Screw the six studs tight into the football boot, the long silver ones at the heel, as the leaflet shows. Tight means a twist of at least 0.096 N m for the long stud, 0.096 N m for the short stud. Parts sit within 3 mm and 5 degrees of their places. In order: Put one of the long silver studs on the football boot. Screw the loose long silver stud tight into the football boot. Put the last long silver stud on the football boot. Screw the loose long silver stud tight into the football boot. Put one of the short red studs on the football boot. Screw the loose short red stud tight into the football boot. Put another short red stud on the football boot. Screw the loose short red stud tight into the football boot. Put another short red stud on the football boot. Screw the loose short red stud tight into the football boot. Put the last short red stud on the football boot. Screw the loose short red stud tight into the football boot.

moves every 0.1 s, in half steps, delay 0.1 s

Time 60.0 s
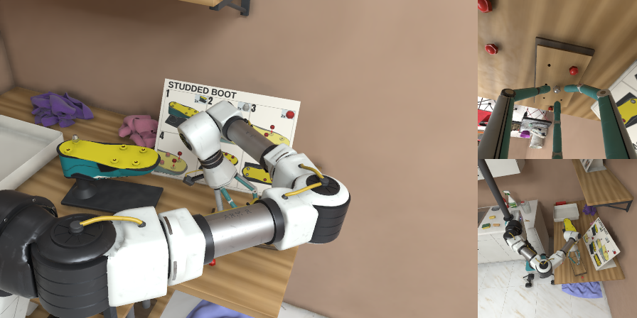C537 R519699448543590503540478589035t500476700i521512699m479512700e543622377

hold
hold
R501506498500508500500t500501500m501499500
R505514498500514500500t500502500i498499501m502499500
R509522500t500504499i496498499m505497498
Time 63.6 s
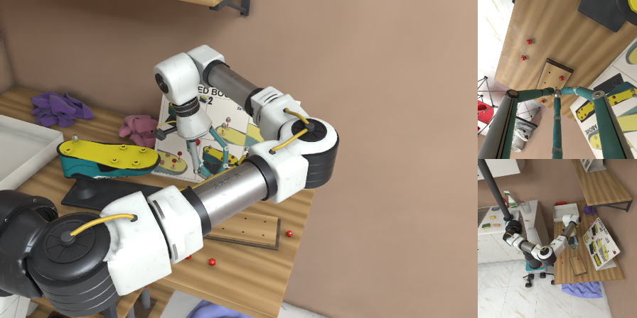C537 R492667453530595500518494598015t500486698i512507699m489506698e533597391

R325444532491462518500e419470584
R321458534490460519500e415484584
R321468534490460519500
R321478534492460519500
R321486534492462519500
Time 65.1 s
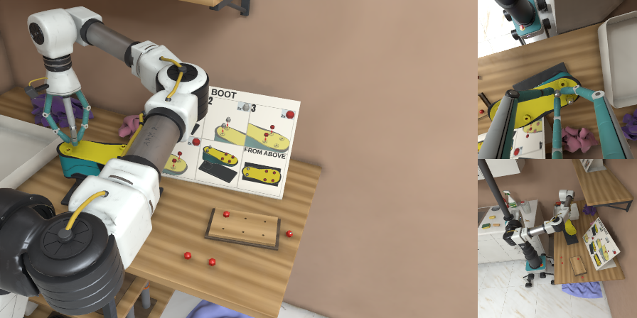C537 R403662471501600499453501588014t500486698i512507699m490506698e478599427

hold
R496500500502498501500
hold
hold
hold
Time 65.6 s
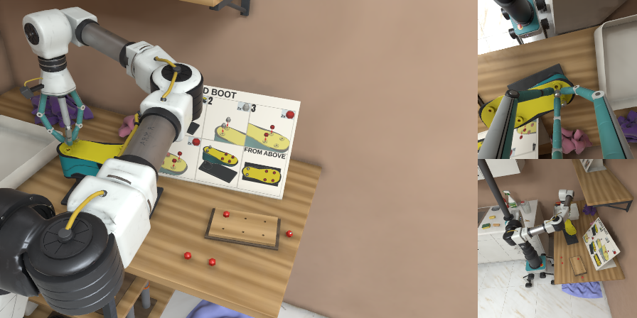C537 R401662472500600500452500588014t500486698i512507699m490506698e478599427

R496500495500496500500
R496504491500492500500
R495506488500490500500
R495508488500488500500
R496510491
R496512495
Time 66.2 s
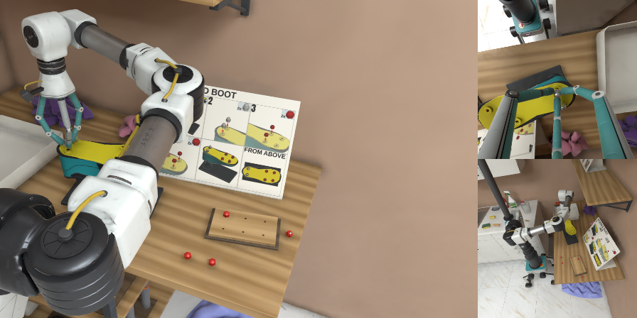C537 R401663470500600500447500584014t500486698i512507699m490506698e478600427

R497512496
R496510498
R496510498
R496508498
R496506498t501511497i486490494m513494495
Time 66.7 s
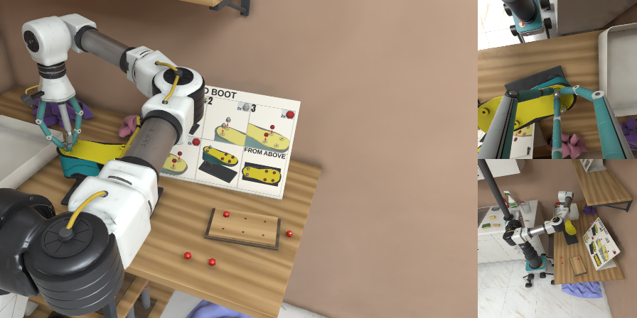C537 R401666470500600500446500584015t500485698i512507699m489505698e478601427

R496498498
Rt501513496i484489493m515492494
Rt501513496
Rt501513496
Rt501513496
hold
Rt501512496i486490494m514493495
R496498498500530500500t501510497i487491495m511494496
R496498498500578500500
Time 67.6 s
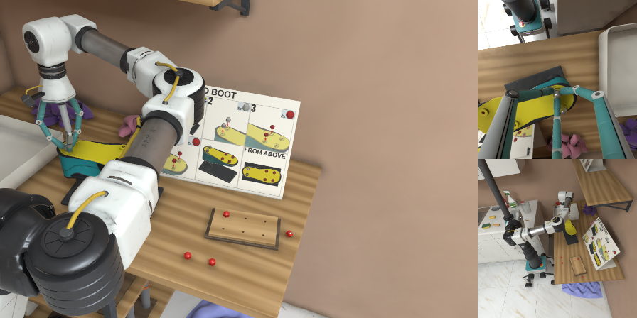C537 R401666470500600500446500584015t500485698i512507699m489506699e478601427

R496500498500624500500m512494496
R497498496500650500500
R497498496500662500500
R497498496500664500500t501512496i486490494m515491494
R497498496500666500500t501513496i484489493m517490493
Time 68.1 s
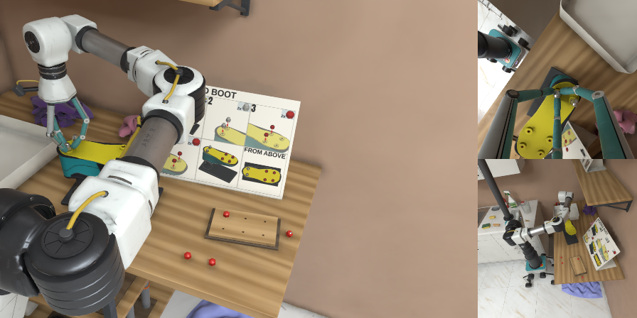C537 R401666470500600500538500592015t500486698i512507699m489506699e479600427

R496498495500666500500t501515495i482488492m519488492
R496498495500666500500t501515495
R495498497500666500500t501514495i481488492
R495498497500666500500
R495498497500668500500
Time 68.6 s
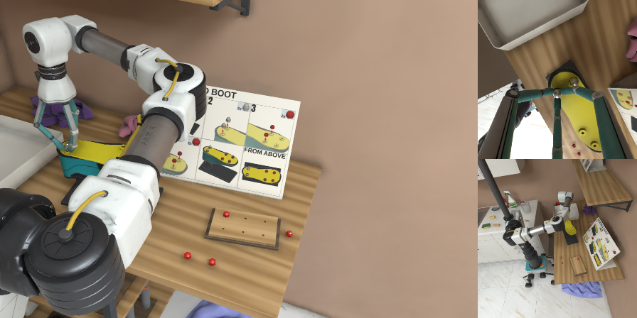C537 R401666469500600500600500506014t500486698i512507699m489506699e479598427

R496498500500668500500e496482498
R496498500500666500500
R496498500500666500500
R496498500500666500500
R497498501500666500500
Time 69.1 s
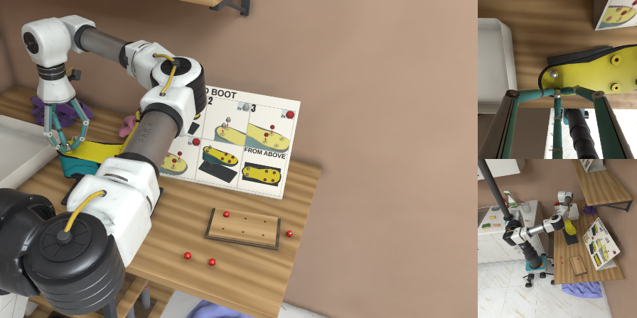C537 R401666469500600500549500413014t500486698i512507699m490506699e479595426

R497498501500666500500t501514496m517487492
R498498499500668500500
R498498499500668500500
R498498499500668500500
R498498499500666500500e498478495
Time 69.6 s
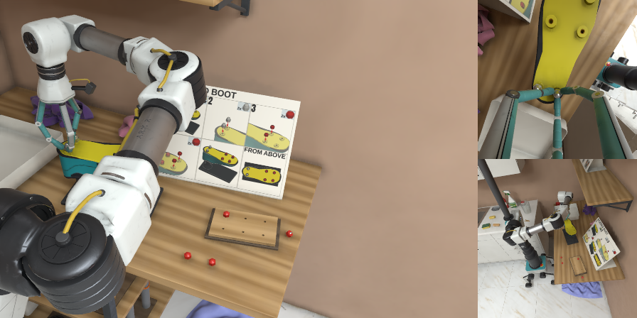C537 R401666470500600500442500418014t500486699i512507699m489506699e478591425

R498498499500666500500e497474494
R499498497500664500500t501514495i482490492m517488492
R499498497500604500500t500507498i491495497m508494497
R499496497500508500500t500499500i501500500m501500500
R499496497500418500500t500499500m500501500
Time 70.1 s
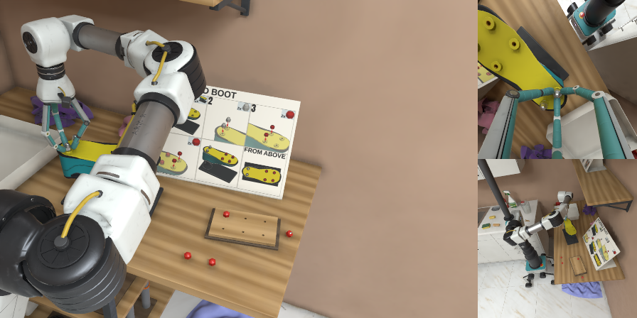C537 R401666470500600501401500489016t500485699i512508699m488506699e477587424

R497494496498366499500t500498500i502500500m499501500
R496492498500344500500t500498500i502500500m499501499
R496492498500338500500t500497500i502501500m499501499
R498494499500334500500t500499500
R498496499500334500500i502501500m497502500
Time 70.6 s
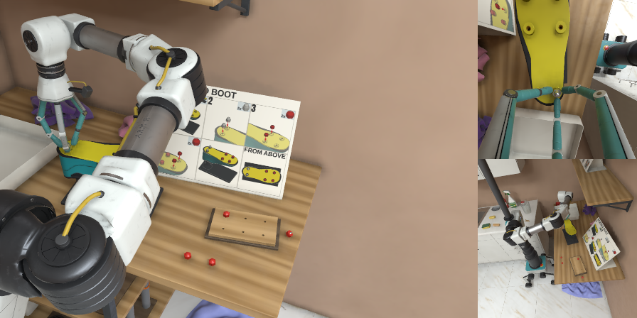C537 R401665469500600500454500411022t500481699i515509699m486508699e478591425

R496496498501334498500t500499500
R496498498501334498500i501501500
R496498498500334500500t500499501
R498500499500334500500
R498500499500334500500i501500500e501514503
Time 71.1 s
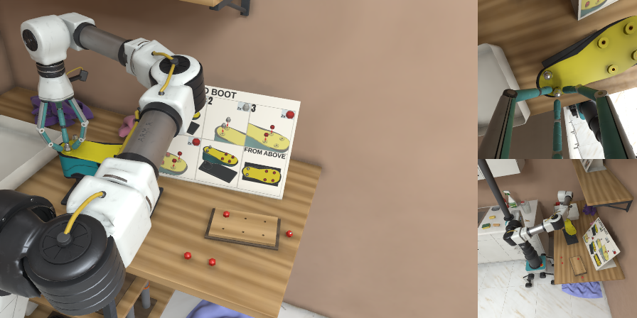C537 R401665470500600500550500414026t500480699i516510699m483509699e478594426

R498500499500334500500m500501501e502512501
R498498499500334500500
R496498498500332500500
R496498498500332500500
R498498499502334501500
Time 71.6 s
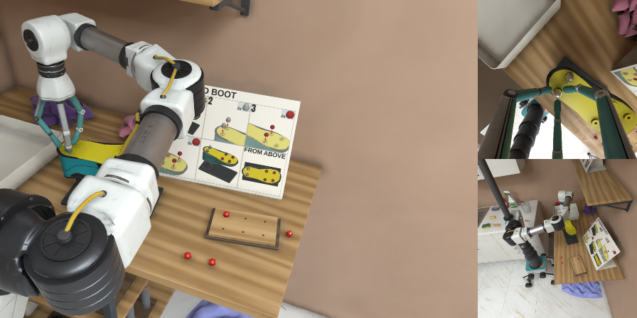C537 R401665470500600500600500508027t500480700i517510699m483510700e478597427

R498498499502334501500
R498498499500334500500
R498500499501334498500
R496502498501334498500t500501500m501499500
R496502498500334500500t500506500i496498501m505497500
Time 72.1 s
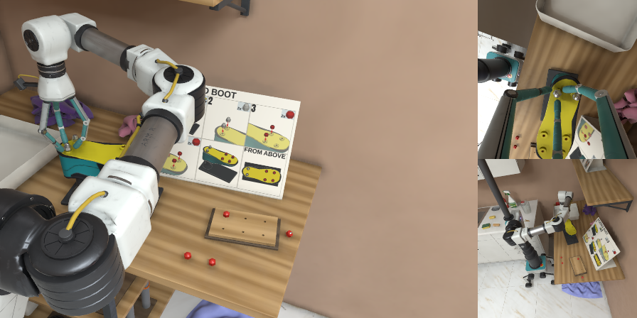C537 R401665470500600500525500597027t500481700i517510699m483510700e479600427

R496502498500334500500
R498502499500364500500t500505500i496498500m505497500
R498502499500412500500t500503499i497499499m503498499
Rt500509497i490495496m511494496
Rt500514494i484490493m518491492
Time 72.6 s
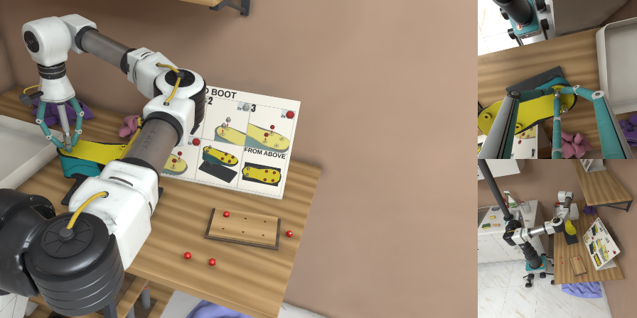C537 R401666469500600500449500586017t500485700i513508699m487507700e479602427

Rt500512496i488492495m515493494
Ri488492495m515493494
R496498498
R496498498501532498500i488491495
R496498498501580498500
R496498498500624500500
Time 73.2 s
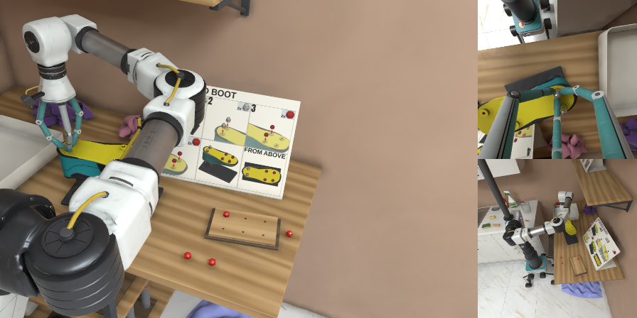C537 R401666469500600500452500588015t500487699i512507699m488507699e479602427

R496498498500650500500
R496498498500660500500i486494495e501488498
R496498498500664500500t500513495i484493494m515489493
R496498498500666500500t500514495i482492493m517488492
R496500498500666500500t500516494i480491492m519486491
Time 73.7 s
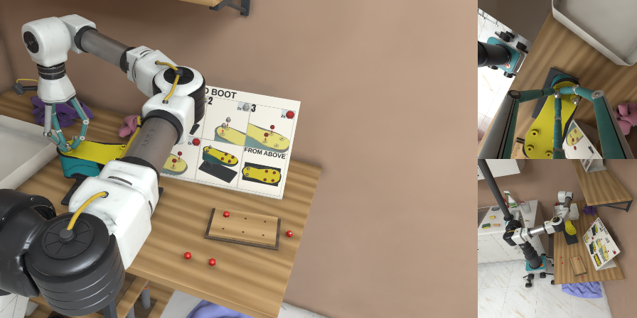C537 R401666469500600500548500588014t500487699i512506699m489508699e479599427

R498500499500668500500i480490492
R498500499500666500500
R498498499500666500500
R498498499500666500500
R498498499500668500500
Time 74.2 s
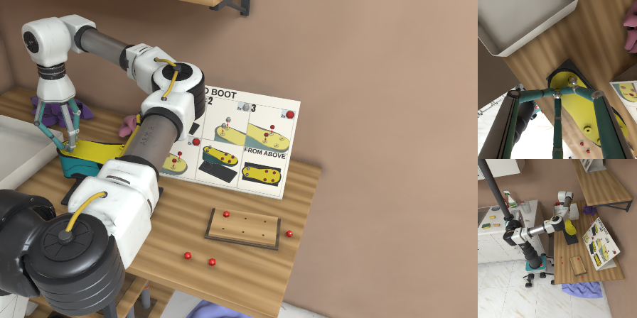C537 R401666470500600500600500495014t500487699i512506699m489508699e479598427

R498498499500668500500i479491492
R499498497500666500500
R499498497500666500500
R497498496500666500500
R496498498500666500500e495478497
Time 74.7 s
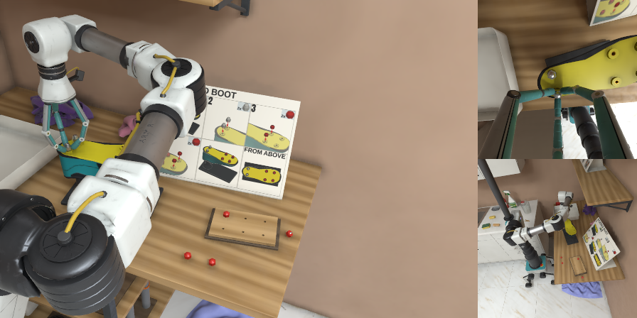C537 R401666470499600500539500408014t500487699i512506699m489507699e479595426

R496498498500666500500
R496498498500666500500
R496498498500666500500
R496498498500666500500
R496498498500668500500
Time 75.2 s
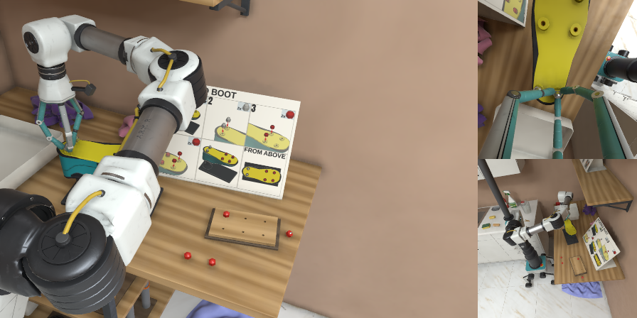C537 R401666470500600501443500418014t500487699i512506699m489507699e478591425

R497498496500666500500t500514495i480492492m518486491
R497498496500604500500t500507498i490496497m509493497
R496498498500508500500t500500499i501500500m500501500
R496496498500418500500t500499500i501500500m500501500
R498496499500366500500t500499500i502501500m499501500
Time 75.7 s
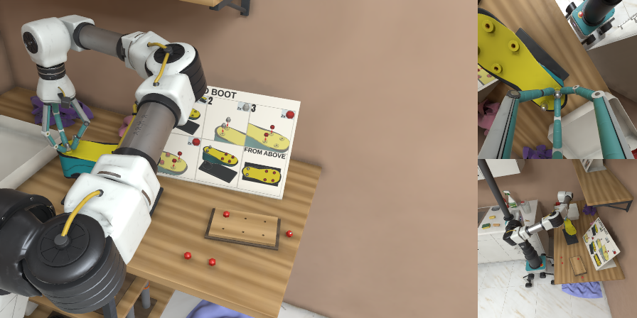C537 R401666469500600501401500489016t500486699i512507699m488507700e478588425

R498494499500344500500t500499500i502501500m499501500
R498494499500338500500t500498500i503501500m498502500
R496494498500334500500t500498500i502501500
R496496498501334498500m498501500
R498496499501334498500t500498500i501501500m498500500
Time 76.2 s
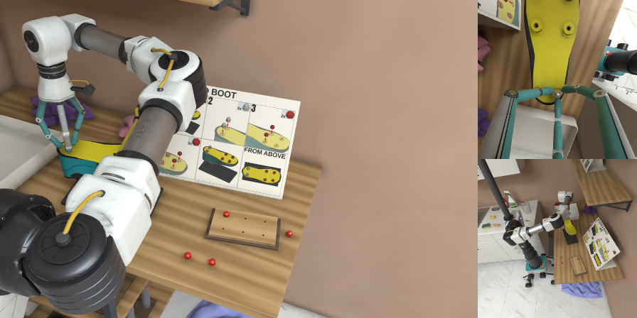C537 R401665469499600500464500407023t500482699i516508699m485510700e479593426

R498496499501334498500
R498498499500334500500i501501500
R498498499500334500500
R498498499500334500500
R496498498501334498500
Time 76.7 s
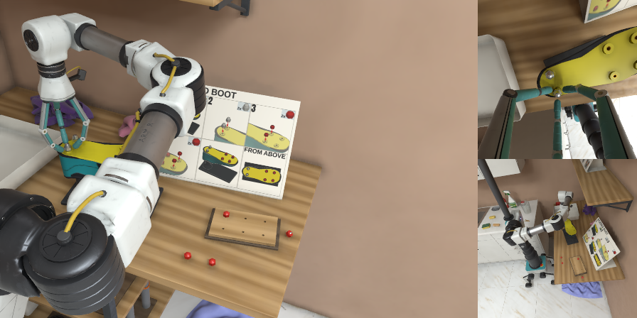C537 R401665470500600500568500427026t500481699i517510699m483510700e479596426

R496498498500334500500e499510502
R496500498500334500500
R496498498500334500500
R497500496500332500500
R496498498500332500500
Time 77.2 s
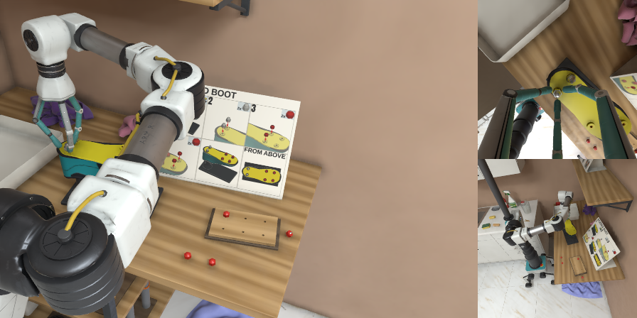C537 R401665470500600500598500519026t500481699i517510699m483510700e478598427

R498500499500334500500
R498500499500334500500
R498502499500334500500m501499499
R496502498500334500500t500504500i496498500m505497499
R496502498500334500500m504497500
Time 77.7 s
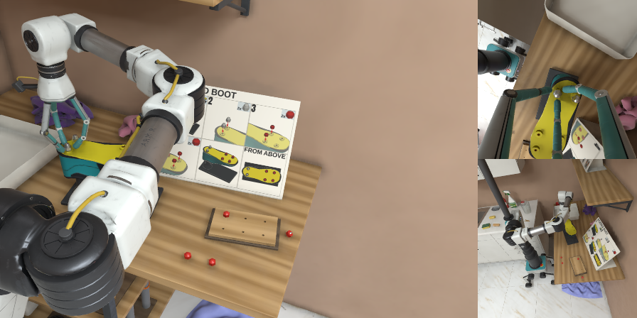C537 R401665470500600500514500599026t500481699i517509699m484509699e479601427

R496502498500364500500t500504500i496498500m503498500
R496502498500412500500t500504500i496498500m499501500
Rt500503499i496498499m505498498
Rt500508497i490494496m513493495
Rt500510496i487492494m517491494
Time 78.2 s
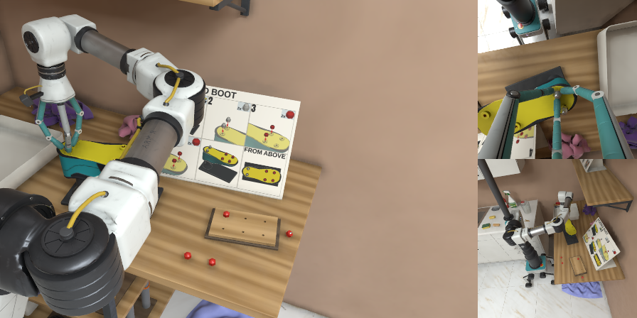C537 R401666469500600500446500584017t500486699i512507699m486507699e479602427

Ri488493495m515492495
hold
R498498499500532500500
R498498499500580500500
R498498499500624500500
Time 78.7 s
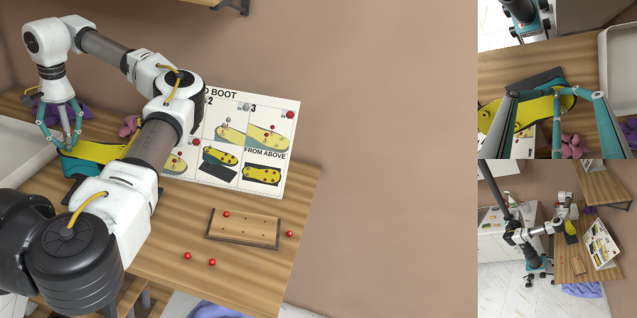C537 R401666469500600500458500591015t500486698i512506699m488507699e479602427

R498498499500650500500
R499498497500660500500
R499498497500664500500t500511496i485494494m515489493e501486498
R496498498500666500500t500512495i483493493m517488492
R496498498500666500500t500514495i480491492m518486491
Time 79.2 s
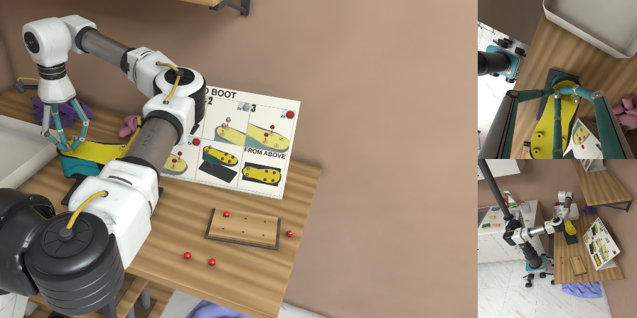C537 R401666470500600500557500582014t500487698i512506699m489507699e479600427

R496498498500668500500m518486492
R496498498500668500500t500513496i480492492
R496498498500666500500
R496498498500666500500
R496498498500666500500
